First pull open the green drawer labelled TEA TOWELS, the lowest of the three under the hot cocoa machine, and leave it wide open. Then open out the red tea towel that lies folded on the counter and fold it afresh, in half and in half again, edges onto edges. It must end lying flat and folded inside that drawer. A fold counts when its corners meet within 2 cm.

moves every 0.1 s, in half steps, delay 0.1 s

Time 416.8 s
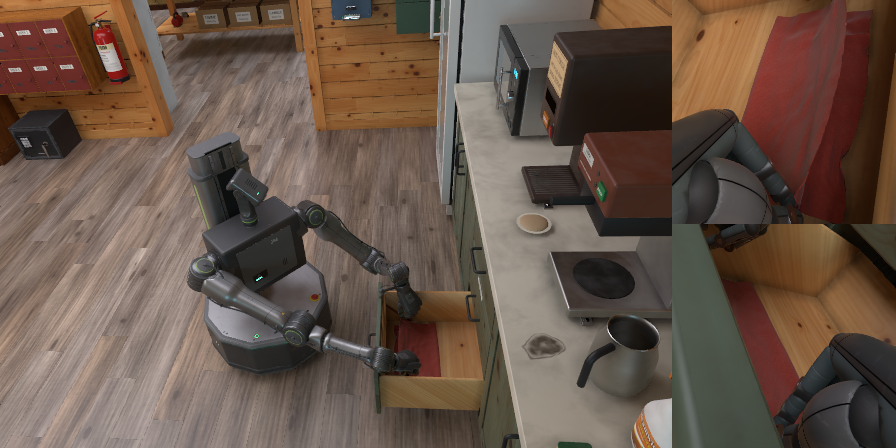C539 R525930541504600499580498560000t515550649i519565650m508553574r488551566l474550560e428865553 L530932615480594528438466571000t518454649i520437650m508446575r488449566l474450560e502914688

Rt503491499i499507499m500498510r500498508l501498506
Rt504490498i498514500m500501509r500498506l501497507
Rt502484499i497520500m500501509r500498509l500499507
Ri499512499m500500506
Rt500493500i500504499r500499503l500500502
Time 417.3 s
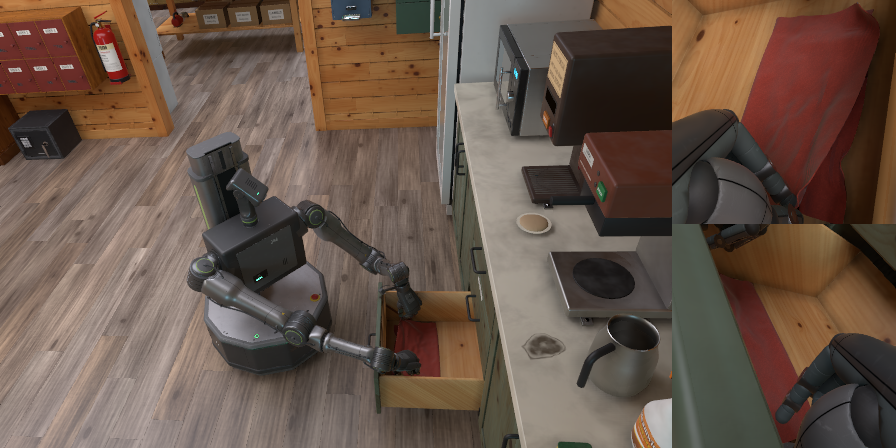C539 R525930541504600499580498560015t518533648i518580650m508552587r488548577l474547569e428865553 L530932615480594528438466571000t518454649i520437650m508446575r488449566l474450560e502914688

Rr500500501l501500502
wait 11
R496494501
R496490501e502488500 Le494498499
R496484501e502482500
R496476501e504472499 L500500500e484490501
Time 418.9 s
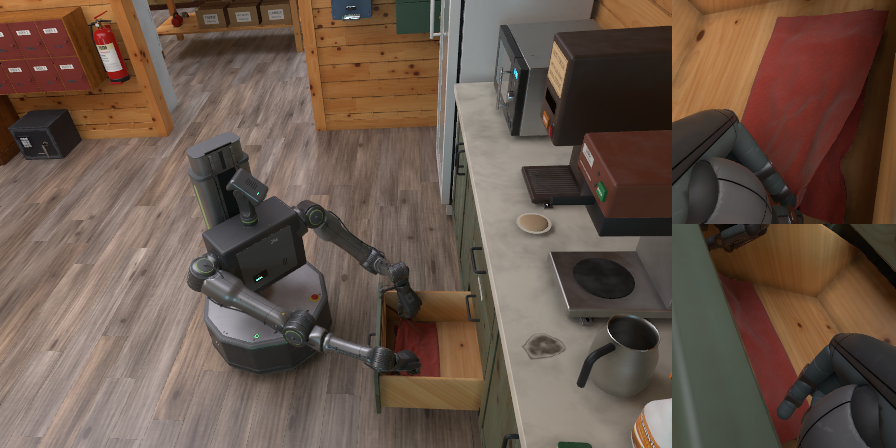C539 R525930541504600499580498560017t518531648i518580649m508552589r488548578l475547571e428864553 L530932615480594528438466571000t518454649i520437650m508446575r488449566l474450560e502914688

R496470503e502466500 Le480488502
R496464503e502462500 Le478484502
R496458503e502456500 Le474480503
R496454501e502452500 L498498500e472476503
R496450501e502446500 Le470474504
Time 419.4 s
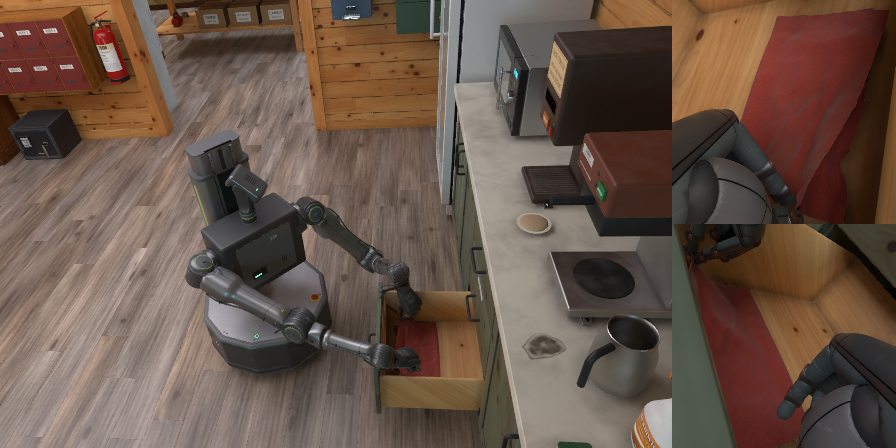C539 R525924541504600499580498560017t518531648i518580649m508552589r488548578l475547571e428858553 L530932615480594528438466571000t518454649i520437650m508446575r488449566l474450560e498910689

R496446501e502442500 Le468470502
R498442500e502438500 Le466466502
R498438500e502436500 Le466464502
R496436501e502436500 Le466462502
R496434503e502436500 Le466460502
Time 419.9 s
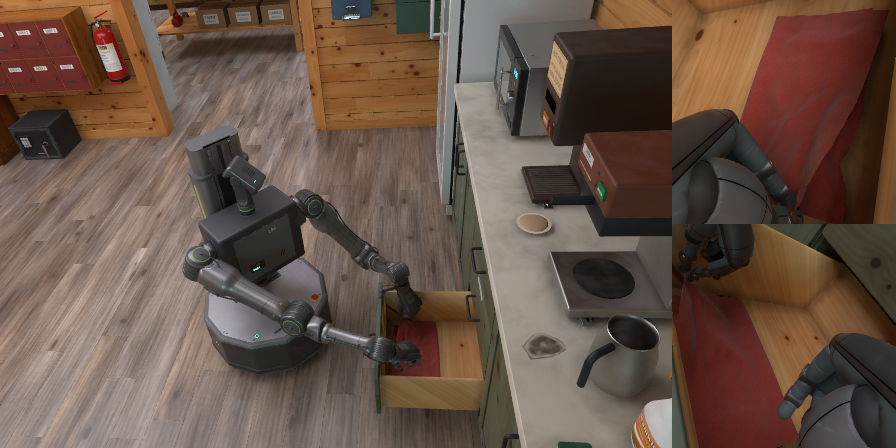C539 R525914541504600499580498560017t518531648i518580649m508552589r488548578l475547571e428847553 L530932615480594528439466571000t518454649i520437650m508446575r488449566l474450560e491904689

R496434503e502436500 Le465458501
R496434503e502434500 Le467458500
R496434501e502434500 Le469456500
R496436501e502434500 Le469456500
R496438501e502434500 Le471454497
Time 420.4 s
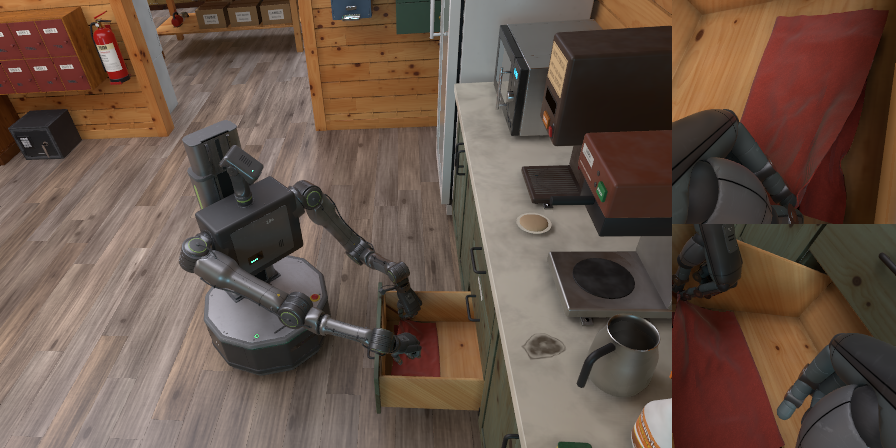C539 R525901541504600499580498560017t518531648i518580649m508552589r488548578l475547571e428836553 L530932615480594528439466571000t518454649i520437650m508446575r488449566l474450560e485895689

R496442501e504432499 Le473454497
R496446501e504436499 Le475456497
R496450501e504442499 Le479460496
R496454501e502450500 Le483464497
R496458503e502456500 L498496500e485470497
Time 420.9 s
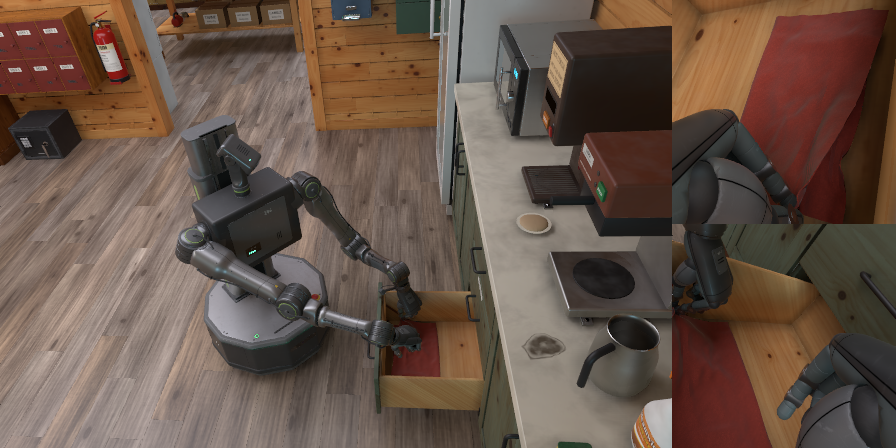C539 R525891541504600499580498560017t518531648i518580649m508552589r488548578l475547571e428825553 L530932615480594528439466571000t518454649i520437650m508446575r488449566l474450560e481887689

R496464503e502462500 Le489474496
R496470503e504470499
R496478503e502476500 L500494500
R496484501
hold
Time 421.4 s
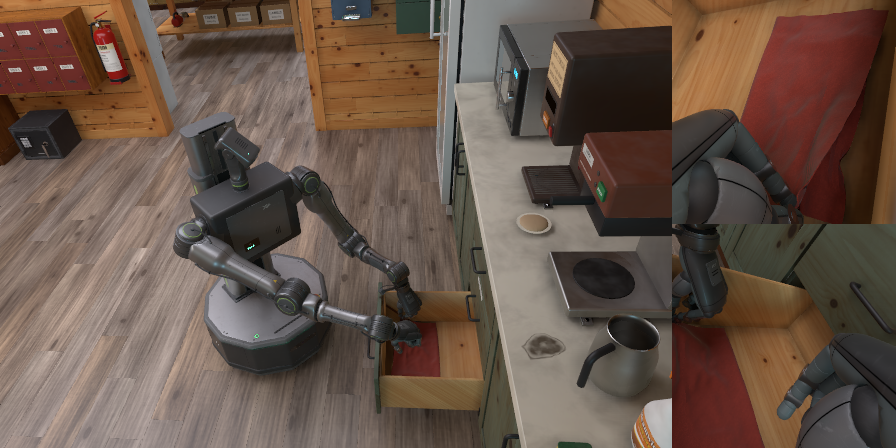C539 R525886541504600499580498560017t518531648i518580649m508552589r488548578l475547571e428820553 L530932615480594528438466571000t518454649i520437650m508446575r488449566l474450560e479883689

hold
hold
L509478496497496496500
L519458490496492491500
L528440487495490487500
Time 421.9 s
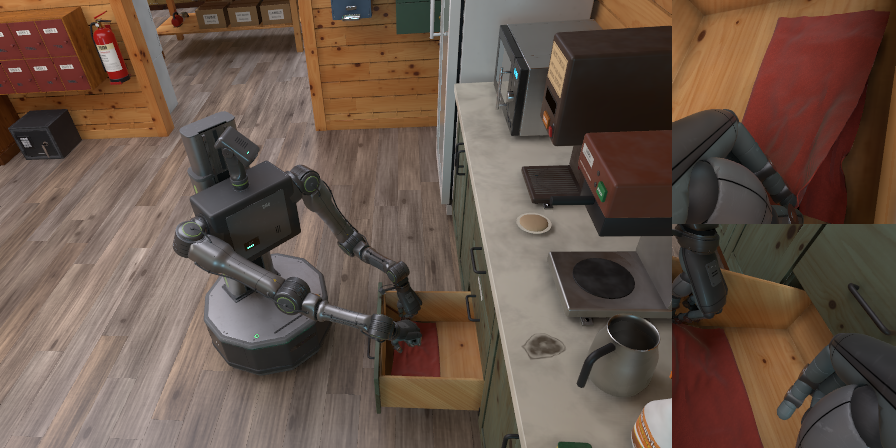C539 R525885541504600499580498560017t518531648i518580649m508552589r488548578l475547571e428820553 L531930615481595526437468570000t518454649i520437650m508446575r488449566l474450560e479883689

L532430484495488485500
L533428483493488485500
L535426483493486483500
L535428483493486483500
L537428481493486483500
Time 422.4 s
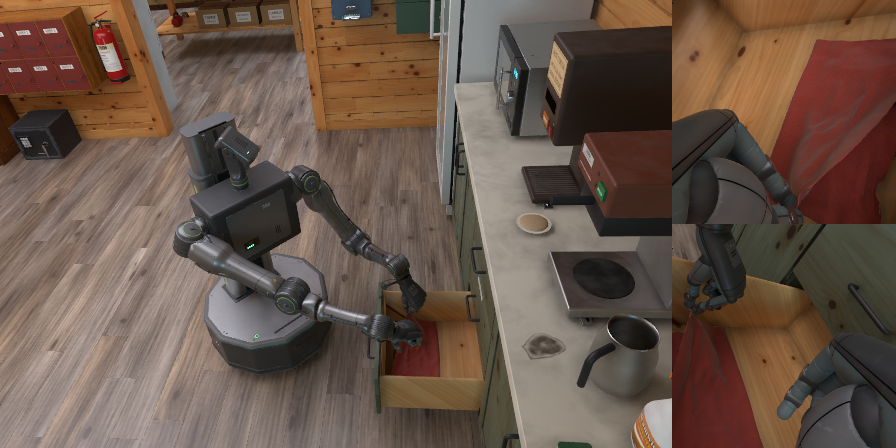C539 R525885541504600499580498560017t518531648i518580649m508552589r488548578l475547571e428820553 L538918612488597522429476567000t518454649i520437650m508446575r488449566l474450560e483881688

L537428479491486483500
L539430478491486483500
L539430478489486484500
L541430478489486484500
L541432480491486483500
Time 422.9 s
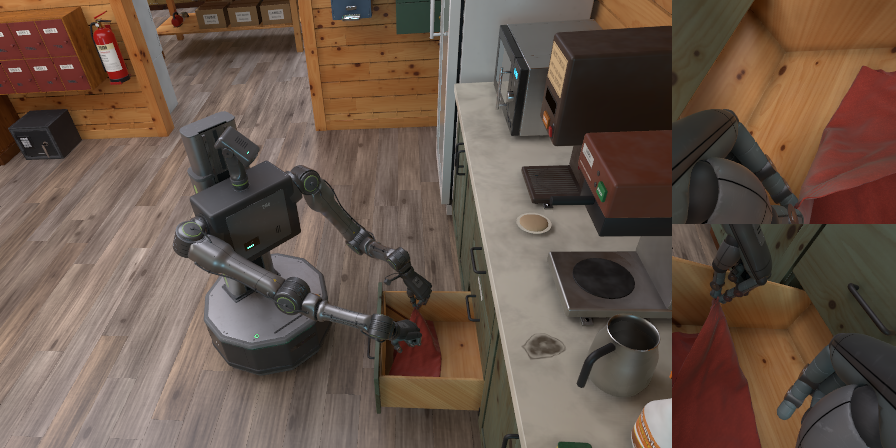C539 R525885541504600499580498560017t518531648i518580649m508552589r488548578l475547571e428820553 L546904607498599514421490560000t518454649i520437650m508446575r488449566l474450560e490878686

L543438482490486481500
L550458486490488480500
L556484493492490477500
L557514499494492477500
L554534504496494478500
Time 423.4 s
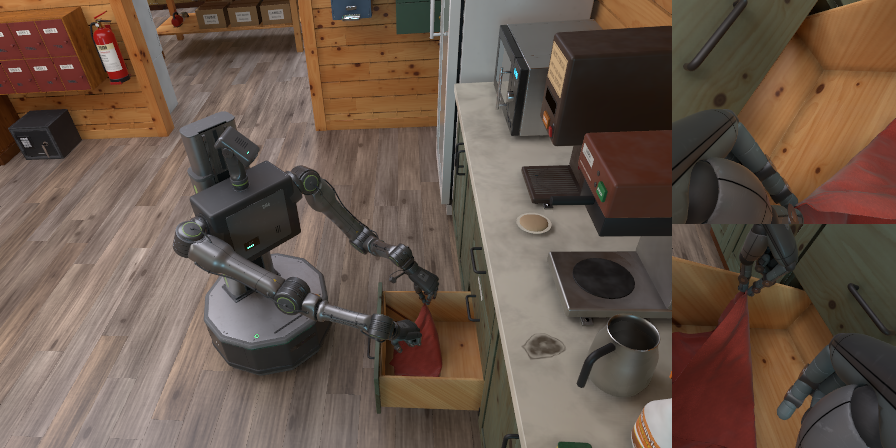C539 R526885541504600499580498560017t518531648i518580649m508552589r488548578l475547571e428820553 L557898604510599509416504554000t518454649i520437650m508446575r488449566l474450560e493876684

L540550505501496484500
L525552505504498487500
L513540504
L504524501
hold
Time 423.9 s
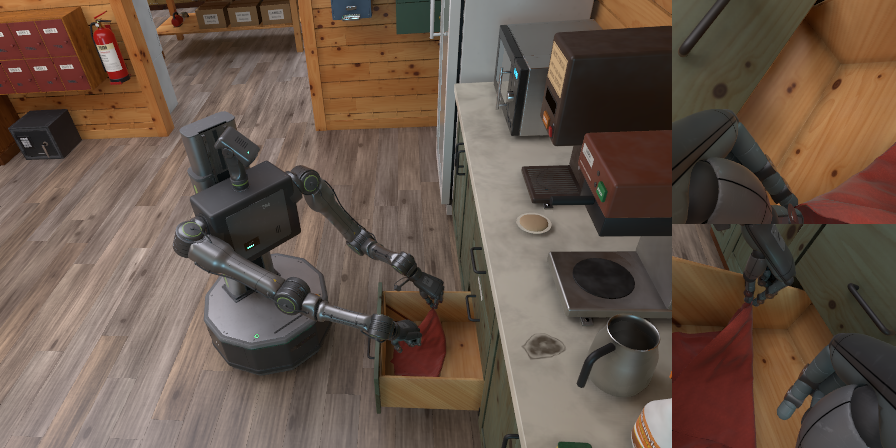C539 R526885541504600499580498560017t518531648i518580649m508552589r488548578l475547571e428820553 L563906605517598510415509552000t518454649i520437650m508446575r488449566l474450560e489878684

hold
hold
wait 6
L487508507503502504500
L476518511505504507500
L465530517506506511500
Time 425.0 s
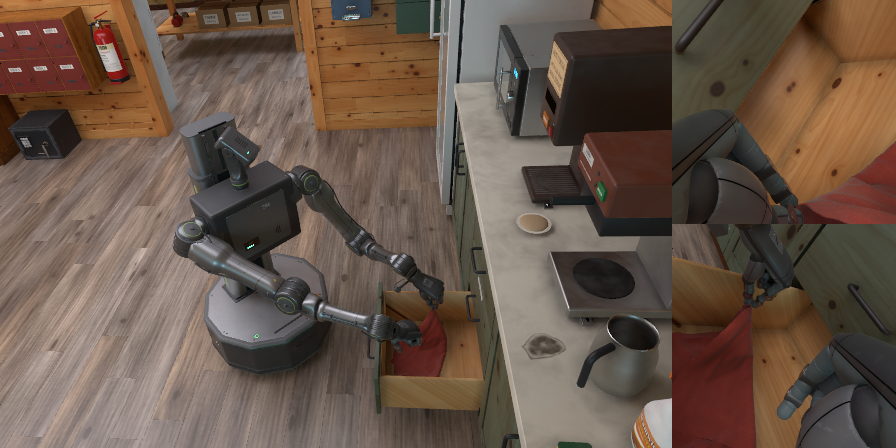C539 R526885541504600499580498560017t518531648i518580649m508552589r488548578l475547571e428820553 L562907605517598510415509553000t518454649i520437650m508446575r488449566l474450560e488879685

L461534518509508513500
L459536518509508515500
L458536516509508517500
L458536516509508517500
L460538516509510517500
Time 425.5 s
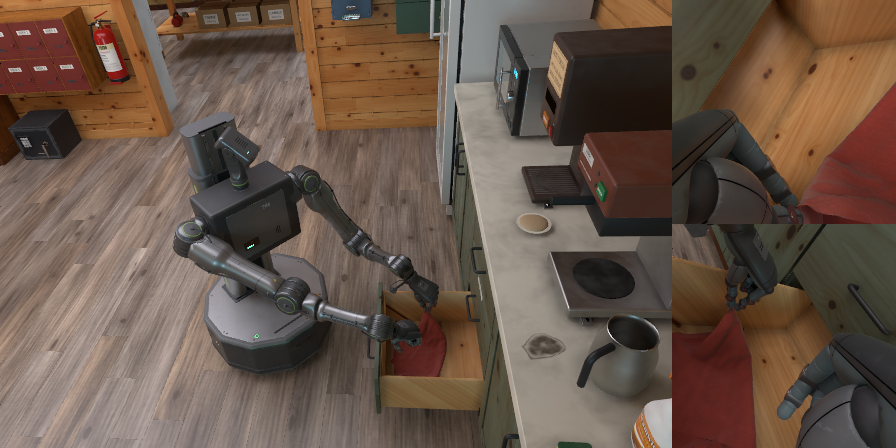C539 R526885541504600499580498560017t518531648i518580649m508552589r488548578l475547571e428820553 L554914609509598515418498557000t518454649i520437650m508446575r488449566l474450560e484880686

L461538518509510517500
L462536515509510517500
L464534513509510517500
L465532511509510517500
L467532510509510517500
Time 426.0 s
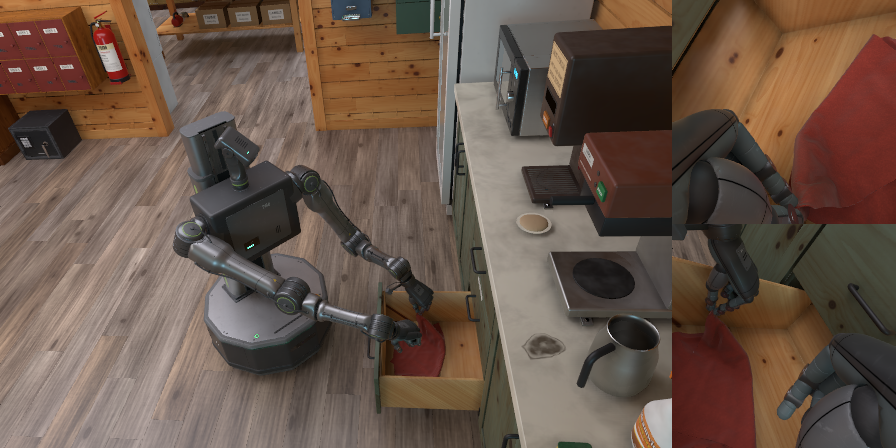C539 R525885541504600499580498560017t518531648i518580649m508552589r488548578l475547571e428820553 L547922612499598521423486562000t518454649i520437650m508446575r488449566l474450560e482882687

L469530508507510517500
L471530508507510517500
L473530507508508519500
L475530507510508519500
L474530505510506519500
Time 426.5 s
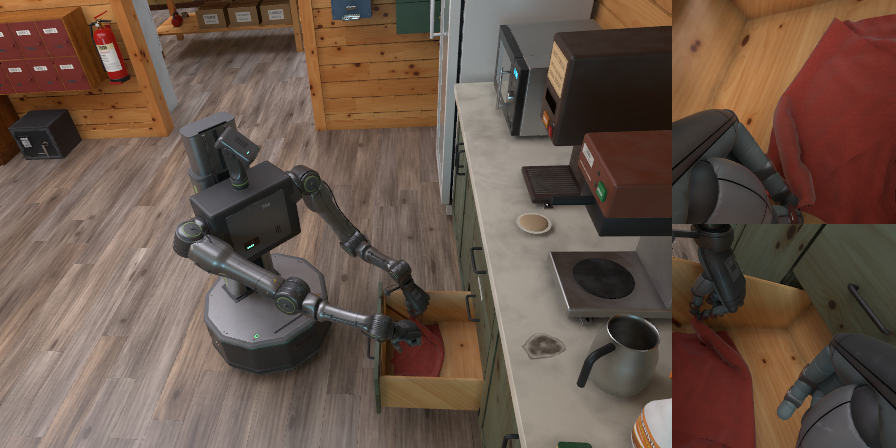C539 R525885541504600499580498560017t518531648i518580649m508552589r488548578l475547571e428820553 L541928614489596527429474565000t518454649i520437650m508446575r488449566l474450560e482882686

L476528505510506519500
L476528505510504519500
L480528504510504519500
L480530504510502519500
L482530503510502519500
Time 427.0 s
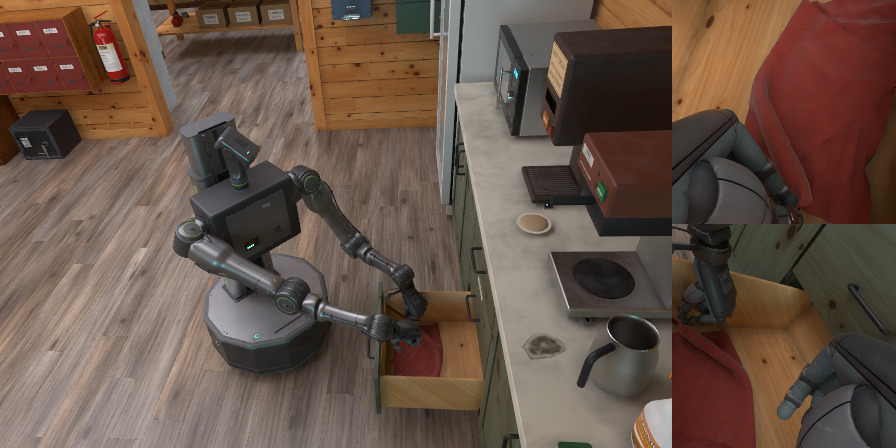C539 R526885541504600499580498560017t518531648i518580649m508552589r488548578l475547571e428820553 L536934615478592533435461565000t518454649i520437650m508446575r488449566l474450560e483881683

L482528503510502519500
L482528503510502519500
L482528503510500519500
L482526503510500519500
L484522503507500517500
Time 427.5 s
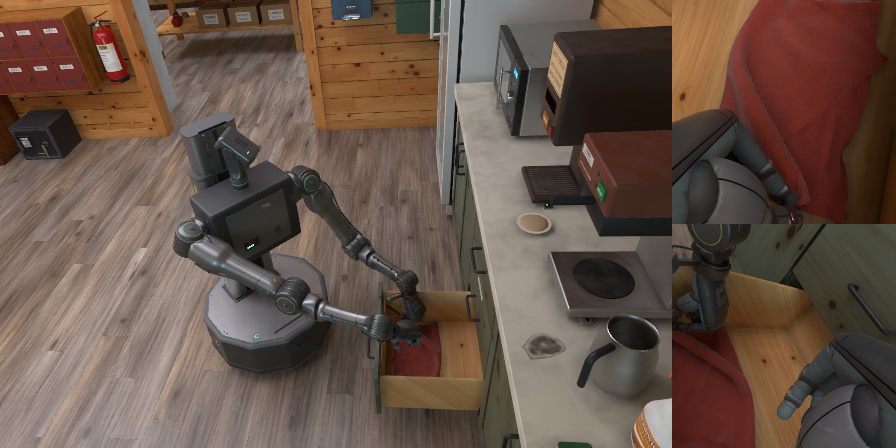C539 R526885541504600499580498560017t518531648i518580649m508552589r488548578l475547571e428820553 L532940616467586539442449563000t518454649i520437650m508446575r488449566l474450560e484881678

L486516503
L492508502
hold
hold
hold
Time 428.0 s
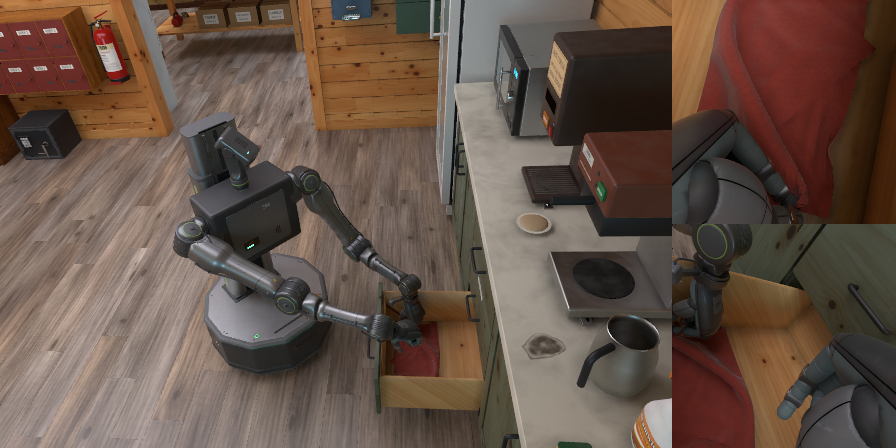C539 R526885541504600499580498560017t518531648i518580649m508552589r488548578l475547571e428820553 L530943616462583542445444562000t518454649i520437650m508446575r488449566l474450560e485880677

hold
L498504500502500502500
L496510503
L494516503503500504500
L494518503503500504500
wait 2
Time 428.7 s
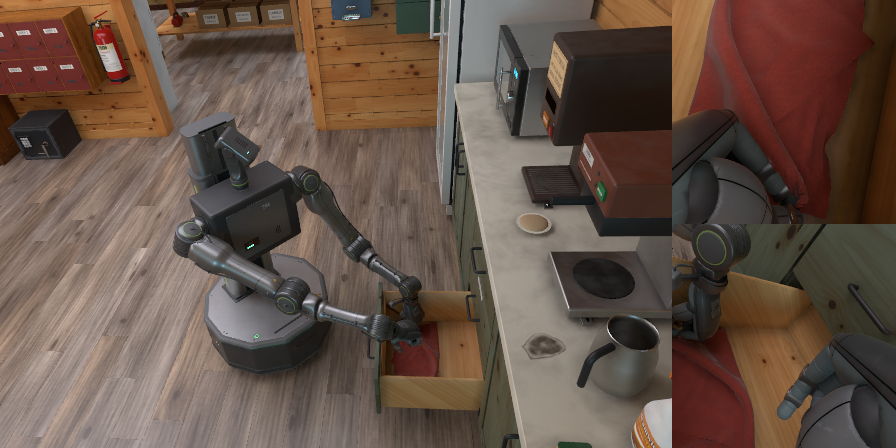C539 R526885541504600499580498560017t518531648i518580649m508552589r488548578l475547571e428820553 L529946617460581543446442561000t518454649i520437650m508446575r488449566l474450560e485880676

hold
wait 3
Lt501488495i502510496m500501503r500501502l501501502
Lt500500498i499495500m499502508r500502508l501501504
Lt500508499i499491499m499500509r500502507l501503508
Lt500510500i498490499m500500507l500502505
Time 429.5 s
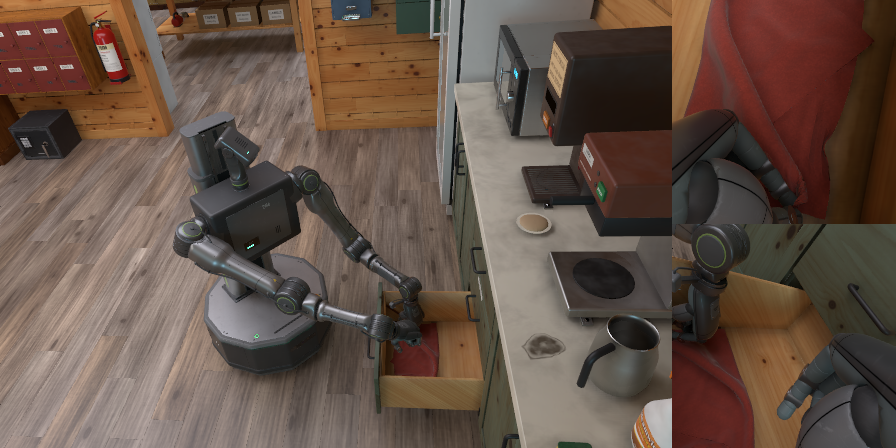C539 R526885541504600499580498560017t518531648i518580649m508552589r488548578l475547571e428820553 L529946617460581543446441561000t518455648i519434649m507448582r488451573l475452565e485880676

Lm500500503r500502504
Lt500503500m500500502r500502504l500500502
Li500499500m500500502r500500502
Lr500499502l501500502
Lm500501502l501500502
hold
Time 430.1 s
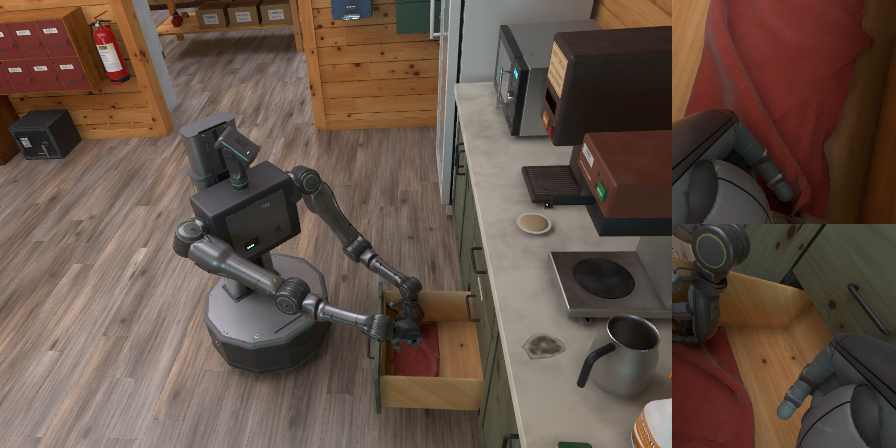C539 R526885541504600499580498560017t518531648i518580649m508552589r488548578l475547571e428820553 L529946617460581543446441561007t518462648i518427649m508447587r488452578l475453570e485880676

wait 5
L502480498
L503460493500502498500
L508440488497502496500
L513432481495502493500
L525424469492502491500
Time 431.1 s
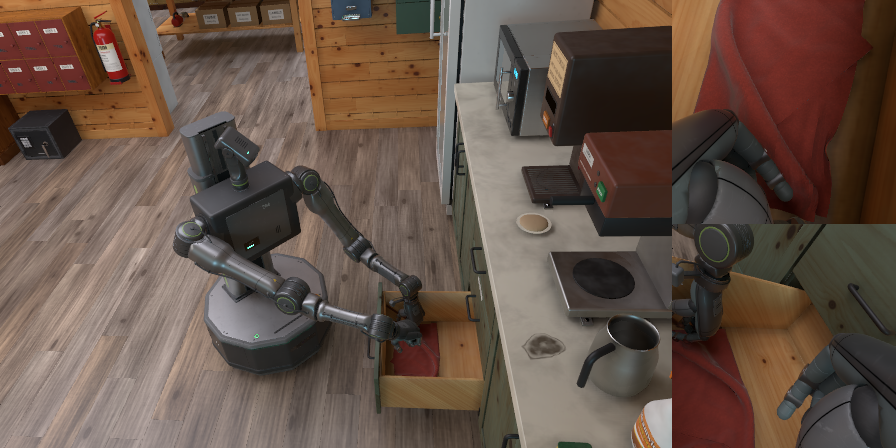C539 R526885541504600499580498560017t518531648i518580649m508552589r488548578l475547571e428820553 L530941616462582543446442562007t518462648i519427649m508448588r488452578l475453571e486880676

L534418457488504488500
L543414449485504487500
L547414446483504487500
L542426451486504489500
L533440459488504490500
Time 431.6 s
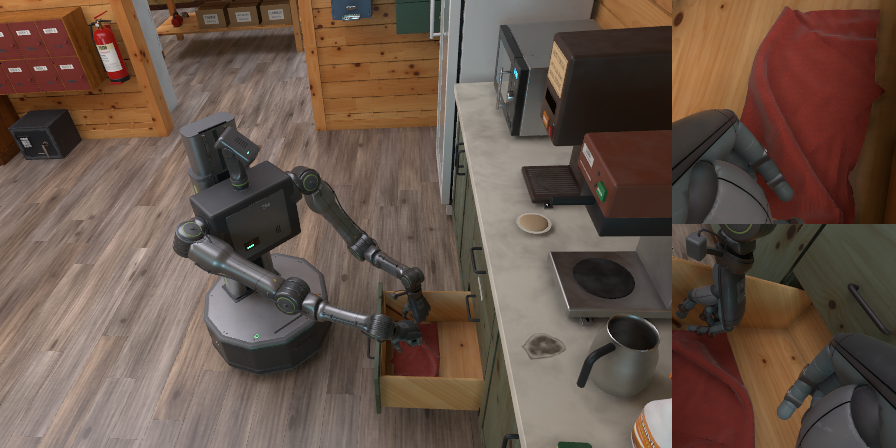C539 R526885541504600499580498560017t518531648i518580649m508552589r488548578l475547571e428820553 L537926607469588536443452567007t518462648i519427649m508448588r488452578l475453571e493876674

L521460474
hold
hold
hold
hold
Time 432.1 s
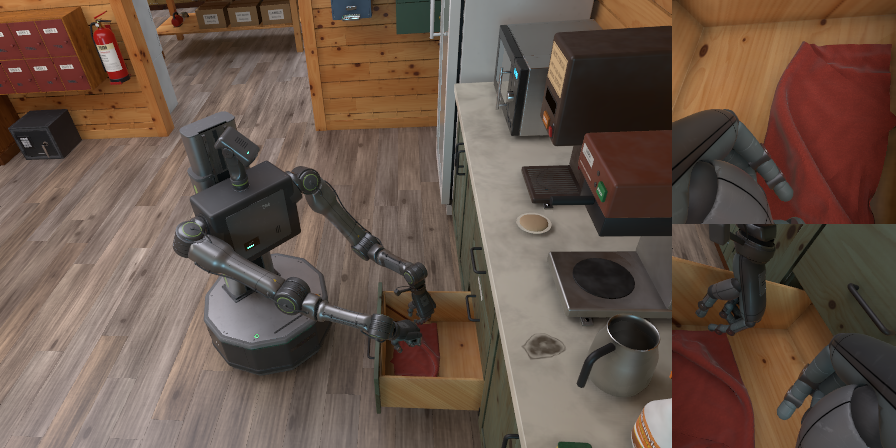C539 R526885541504600499580498560017t518531648i518580649m508552589r488548578l475547571e428820553 L541920603473590533443457570007t518462648i519427649m508448588r488452578l475453571e495874672

R487480496 L498504492495506497500t500502500i499498500
R478460492 L497510484491514496500
R464436484500500498500 L497520474485524495500
R453416478 L498526466480532494500
R446402472501502496500 L498532458477538494500
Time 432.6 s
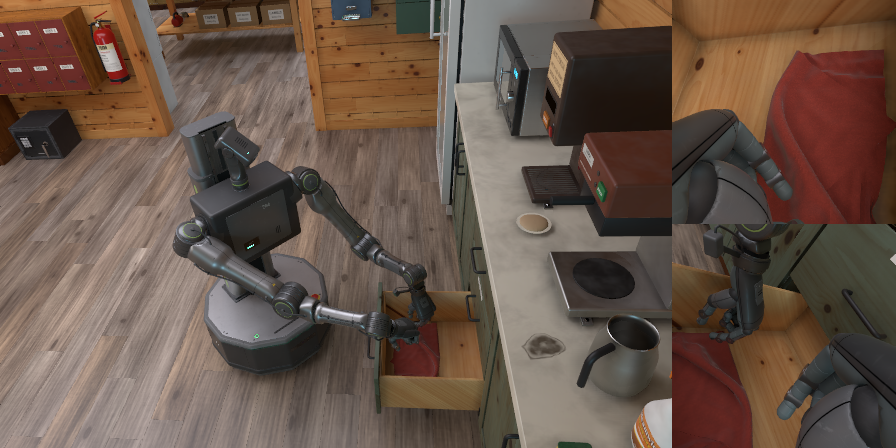C539 R522878539505600498580497560017t518531648i518580649m508552589r488548578l475547571e424828553 L541922599478593530449463578009t518464648i518425649m508448588r488452578l475453571e494875672

R441394469 L497536454474542493500
R438392465 L497538452472544491500
R436392461500500498500 L497538452472546491500
R433392460500500498500 L499540451472546491500
R433394456499502496500 L499540451472546491500
